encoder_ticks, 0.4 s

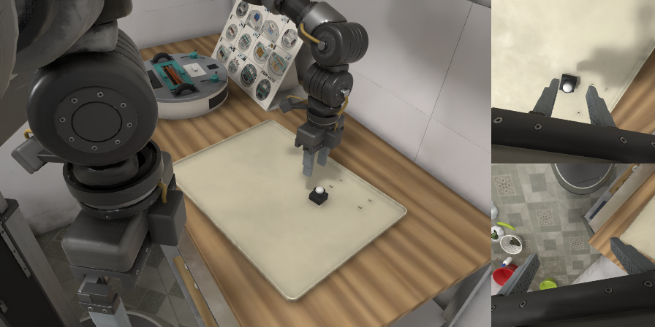R joints 108 25 -97 143 -77 10 -151, 349 -168 335, 0 0 -100, 0 100 0, 110. L joints 71 39 -96 81 -71 -12 96, 530 325 90, 0 0 -100, 59 81 0, 43. Torso joints 876. Base. Camera 478 -370 668, -12 76 -64, 99 16 0
3272,2332,941,3680,1169,2157,325,110,2858,2487,961,2974,1244,1914,3135,43,876,0,0,2048

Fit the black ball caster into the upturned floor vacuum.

3273,2332,941,3680,1169,2157,324,110,2836,2427,954,2885,1275,1915,3106,43,876,0,0,2048
